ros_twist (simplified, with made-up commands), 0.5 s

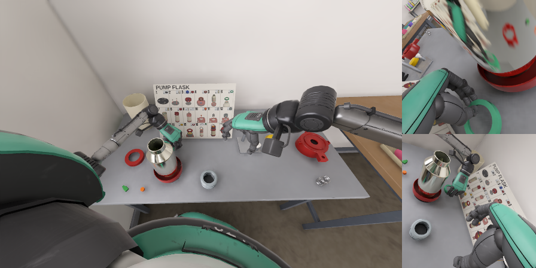R 367 0 985, 1 0 -100, 41 91 0, 70, tips 15 4 125, 23 90 126, 6 89 125, -10 40 66, -21 39 59. L 419 294 743, 1 0 -100, 17 99 0, 4, tips 16 -35 125, 24 -55 125, 7 -53 125, -10 -40 61, -21 -40 55. Base. Head 19 48. Camera 106 26 1342, 57 22 -79, 32 -95 -2

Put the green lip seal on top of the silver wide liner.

right_twist: {linear: {x: 0.000, y: 0.000, z: 0.000}, angular: {x: 0.00, y: 0.00, z: 0.00}}
right_gripper: {position: 0.070}
right_thumb: {thumb_x: 0.000, thumb_y: 0.000, thumb_z: 0.000}
right_index: {index_x: 0.000, index_y: 0.000, index_z: 0.000}
right_middle: {middle_x: 0.000, middle_y: 0.000, middle_z: 0.000}
right_ring: {ring_x: 0.000, ring_y: 0.000, ring_z: 0.000}
right_little: {little_x: 0.000, little_y: 0.000, little_z: 0.000}
left_twist: {linear: {x: 0.000, y: 0.001, z: 0.058}, angular: {x: 0.00, y: 0.00, z: -0.03}}
left_gripper: {position: 0.000}
left_thumb: {thumb_x: 0.000, thumb_y: 0.000, thumb_z: 0.000}
left_index: {index_x: 0.000, index_y: 0.000, index_z: 0.000}
left_middle: {middle_x: 0.000, middle_y: 0.000, middle_z: 0.000}
left_ring: {ring_x: 0.000, ring_y: 0.000, ring_z: 0.000}
left_little: {little_x: 0.000, little_y: 0.000, little_z: 0.000}
cmd_vel: {linear: {x: 0.000, y: 0.000}, angular: {z: 0.000}}
head: {pan: 0.00, tilt: 0.00}
